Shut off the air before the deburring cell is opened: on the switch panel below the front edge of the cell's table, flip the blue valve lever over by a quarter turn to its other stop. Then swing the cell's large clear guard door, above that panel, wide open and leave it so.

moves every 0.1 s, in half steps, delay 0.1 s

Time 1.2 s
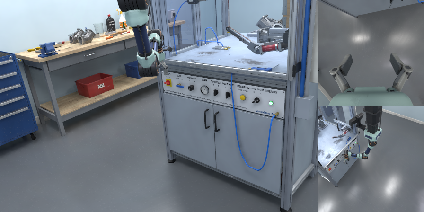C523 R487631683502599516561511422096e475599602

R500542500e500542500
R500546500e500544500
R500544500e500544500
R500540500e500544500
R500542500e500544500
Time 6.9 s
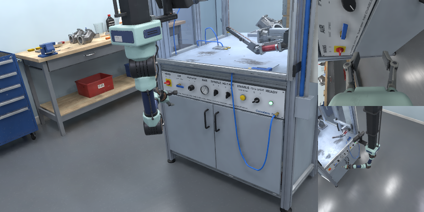C523 R499686711545549575510580441060e471673592

R513482529532524497500
R513482529532524497493
R514484529530524497500
R513484529530524497500
R513482529532524497500
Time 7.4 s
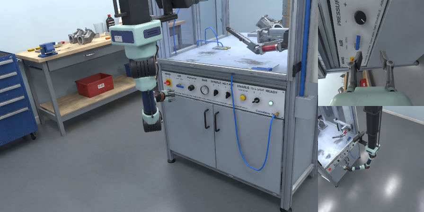C523 R503682719562527574502593464048e470672599

R514480529532524497500
R513482529530522497500
R513482529530522497500
R510484525528520498500
R510486519522518498500
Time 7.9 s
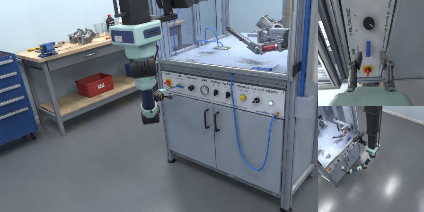C523 R506677726577506564500600491048e468666612

R505492512514512501500
hold
hold
R502502498500500500500
hold
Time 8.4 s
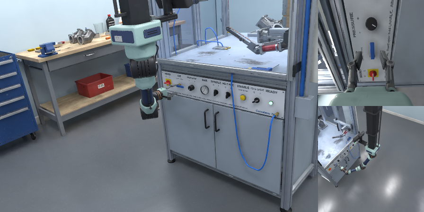C523 R507675728581500559500600500048e466662619

hold
R517502517
R535504535
R548502546
R550502542500498500492
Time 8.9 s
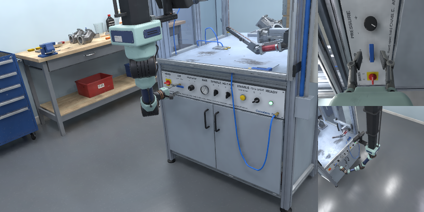C523 R512676733581500558500600500048e468660623

R545504532
R536502525
R519500516
hold
hold
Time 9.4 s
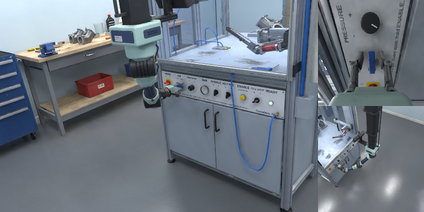C523 R521676740581499559500600500040e472652633

R500502500498500500460
hold
hold
hold
hold
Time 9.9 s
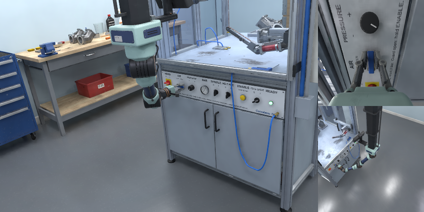C523 R521676740581500559500600500015e472652633

hold
hold
hold
R500504500511500509500
R500510500520500520500
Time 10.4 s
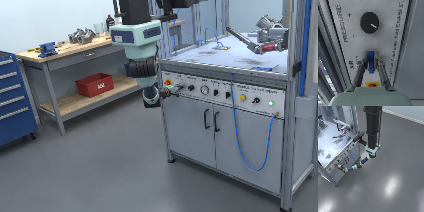C523 R521676740581500559500600500015e472652633

R500512500526500526500
R498512502526500526500
R498514502528500528500
R498514502528500528500
R496512502526500528500
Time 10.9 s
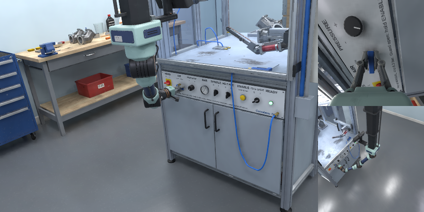C523 R520680741580504560478595524015e472652634

R496512504526500528500
R496512504526500528500
R496512504526500528500
R494510504526500528500
R495510506526500528500
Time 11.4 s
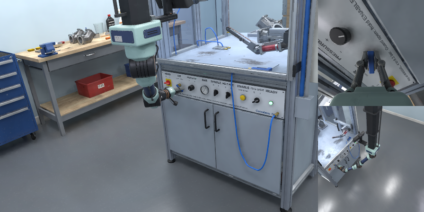C523 R519682742579508561457579545015e472651634

R495510506526500528500
R495510506526500528500
R493508507526500528500
R493508507526500528500
R493508509528500528500
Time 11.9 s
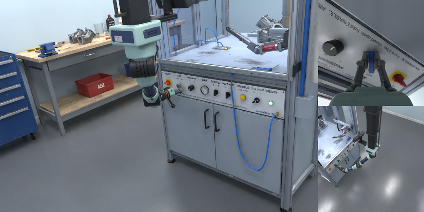C523 R518685743576512564441554561015e472651635

R493506509526500528500
R493506509526500528500
R493504509526500528500
R493504509528500528500
R493504509526500526500
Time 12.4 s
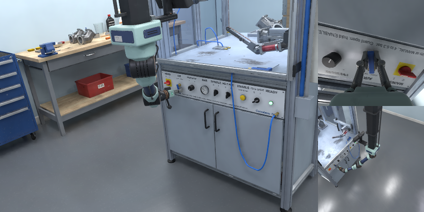C523 R515686746573514566432522570015e471650636

R493502509524500524500
R495502506522500520500
R496502504513500513500
hold
hold
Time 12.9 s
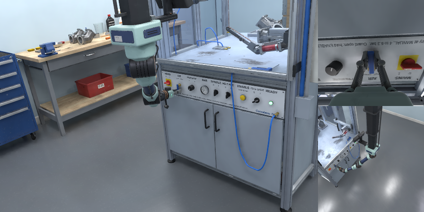C523 R514686747572514569431500572015e471649637

R500502500502498502525
hold
hold
R500498502500500502500
hold
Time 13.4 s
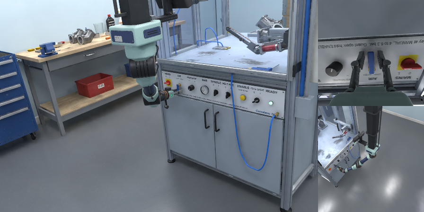C523 R514686747571514569430499572040e471649636

hold
R500500498
R487500485
R467500469
R446492452
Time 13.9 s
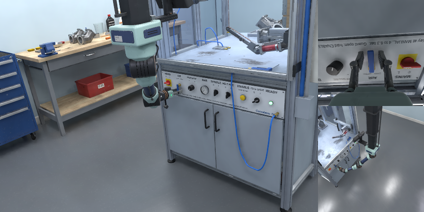C523 R512686746571514569430498572040e471651634

R431478446502498498504
R424454450502496498500
R425436462502496498504
R428418478502496498500
R433410488502496496504
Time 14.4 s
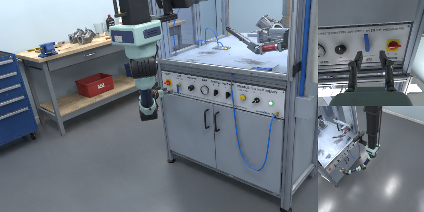C523 R494676734569514571428498569046e465663617

R439406495502496496500
R444402501502496498504
R448400506
R451396510502498498504
R453398514502496498500
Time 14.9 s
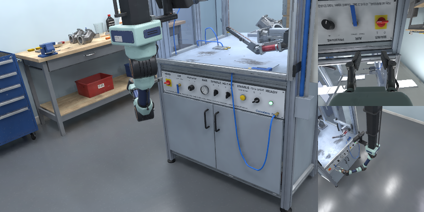C523 R479651733566513574426499567056e459663617

R457400516502496498504
R459398518
R460396521500496498500
R462396525
R466398527502496500500
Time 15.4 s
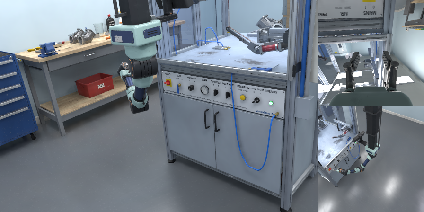C523 R468624738564511576423500564062e453655628

R468396529502496500500
R468398531502496498500
R473398534502496498500
R477398538502494498500
R482400544500494500500
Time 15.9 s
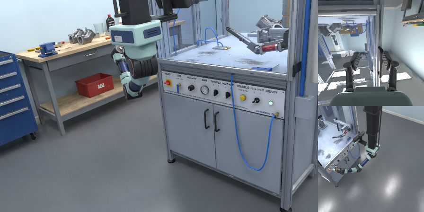C523 R460598746562510578421500562062e446639641

R486402547500494500500
R497410554
R507418564502496498495
R520442565
R531470560500498500487
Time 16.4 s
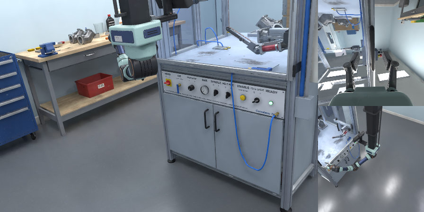C523 R459574760559509580420500559062e443615653

R537496555
R539504553500498500484
R532508543
R525508534
R516506521
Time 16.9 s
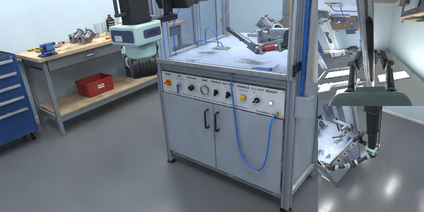C523 R467572773559509580420501559046e449600659

hold
hold
R500502500500498502460
R500502502500500500460
R502502500500500500460
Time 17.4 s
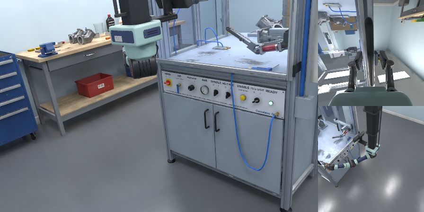C523 R468573775558509581419500559045e450597659

R500500500500500500460
hold
hold
hold
hold
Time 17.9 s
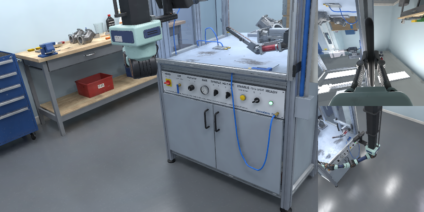C523 R469573775559509581419500559014e450597659

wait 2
B498500500
B490500499
B476500498
B461500497
B449499496
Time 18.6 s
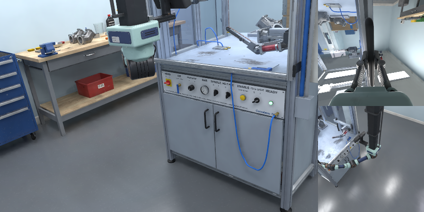C523 R466573772558509581419500559014e448597656

B442499495
B438499494
B441500494
B450500496
B461500497
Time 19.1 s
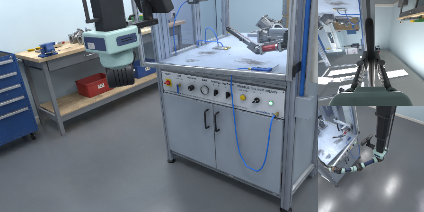C523 R447573749560509580420500560015e429597636

B476500498
B490499499
B491498499
B481496499
B465493497
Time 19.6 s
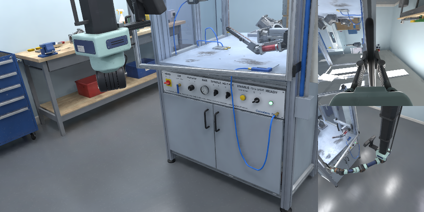C523 R442573743561509579421500561014e420597627

B452490496
B442487495
B438486495
B439487494
B441488494
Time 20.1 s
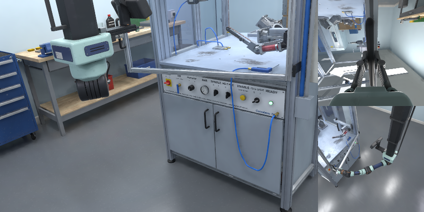C523 R428573719561509579421500562015e407597607

B448489495
B458490497
B470493498
B485497499
B492498499
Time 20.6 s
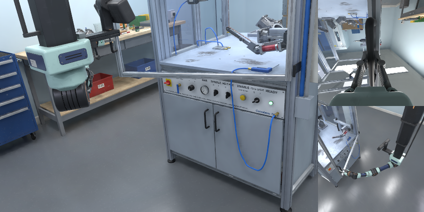C523 R419573700563509577423500563014e394597586

B488494499
B475488498
B461483497
B451478495
B444475494
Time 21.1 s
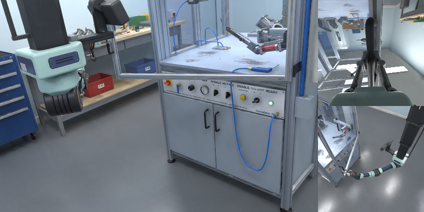C523 R414573689563509577423500564015e389597577

B442473494
B443474494
B448476494
B455480495
B466484497
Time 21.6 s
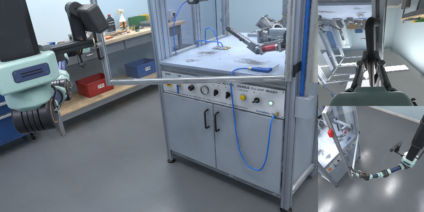C523 R405573659565509575424500566014e378597548

B479490498
B491495499
B493495500
B485488499
B472478497
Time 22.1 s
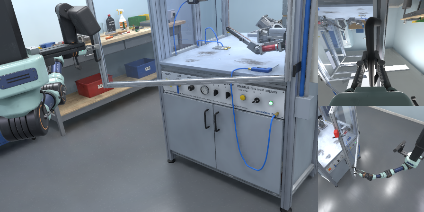C523 R403573651566509575425500566014e374597537

B462470495
B454464494
B450462494
B449461494
B451462494
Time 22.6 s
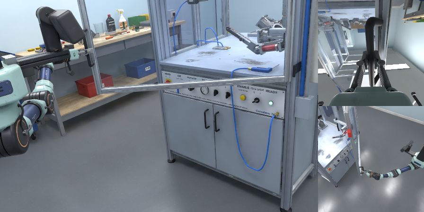C523 R399573623567509574426500567015e369597513

B457467494
B464472495
B474480497
B485488499
B494494500
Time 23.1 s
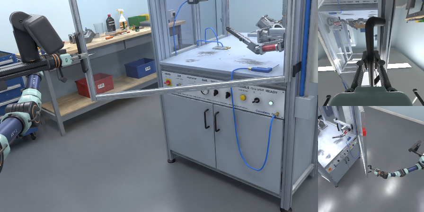C523 R398573598568509573427500568014e365597487

B493491499
B485481497
B475468496
B468459495
B463452494
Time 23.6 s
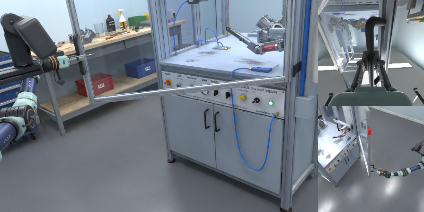C523 R398573587569509572427500569014e364597477

B462450493
B462451493
B466456493
B471462494
B478471496
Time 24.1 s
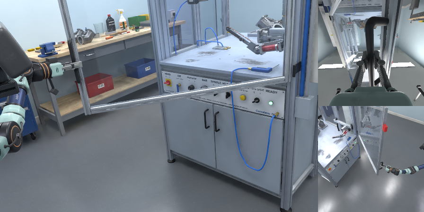C523 R402573555570509571429500571014e365597446

B487483498
hold
hold
hold
hold
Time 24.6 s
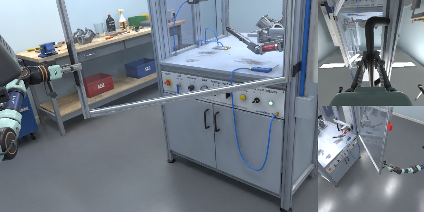C523 R403573547571509570430500571014e366597435

hold
R502500480500498500500
R509500459500496500500
R513500437500494500500
R516500426502492500500
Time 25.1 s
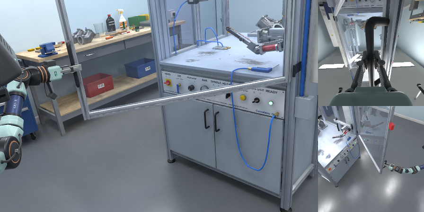C523 R405573541569509572428501569014e367604434

R521500414502492500500
R526500403502492500500
R529500397502492500500
R531500397502492500500
R534500399502490500500
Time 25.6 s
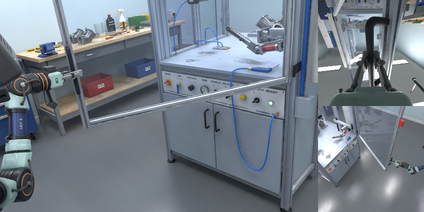C523 R411573517561509579421501561014e373627426

R536500399502490500500
R538500400502492500500
R540500398502490500500
R542500400500490500500
R545500398500490500500
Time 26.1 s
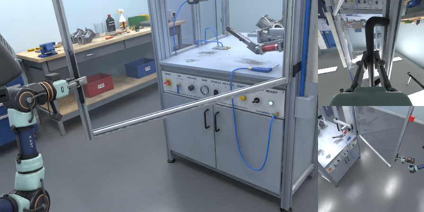C523 R422573490552509585414501552014e384640417

R546500402500490500500
R550500401500490500500
R552500403500492500500
R554500403500492500500
R556500405500492500500
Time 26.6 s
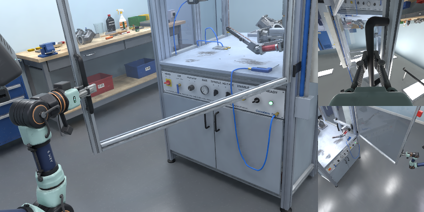C523 R435573465542509590409501542014e404644406

R560500405500492500500
R562500404
R566500406
R568500408
R571500410500506500500
